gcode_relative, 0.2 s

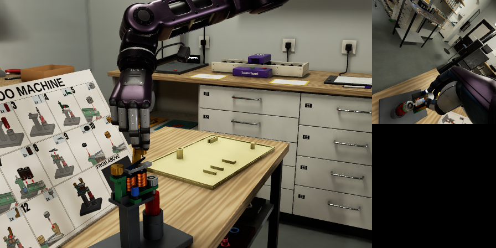R 595 35 196, 0 0 -100, 8 100 0, 11, tips 13 27 104, 20 50 105, 5 50 105, -8 34 55, -18 33 50. Base. Camera 551 677 402, -4 -96 -27, -100 4 0

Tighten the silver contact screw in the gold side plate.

G91 G1 X1.0 Y-0.6 Z0.5 A-0.4 B0.1 C-5.0 S0.0
M100 (thumb) 0.5 2.1 -0.5
M100 (index) 0.0 -1.0 -0.5
M100 (middle) 0.0 -0.9 -0.6
M100 (ring) 0.0 0.0 -1.3
M100 (little) 0.5 0.0 -0.9
